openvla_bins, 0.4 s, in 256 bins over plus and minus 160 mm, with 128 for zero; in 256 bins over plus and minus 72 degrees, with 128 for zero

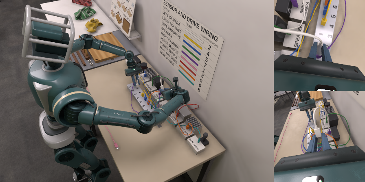R 162 -5 1414, -41 -16 90, 88 -32 35, 16. L -1 -51 1625, 24 94 25, -90 32 -31, 16. Base. Camera 1167, 0 -72 -70

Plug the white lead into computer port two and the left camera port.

128 128 128 128 128 128 1 129 135 133 128 128 128 0 128 128 128
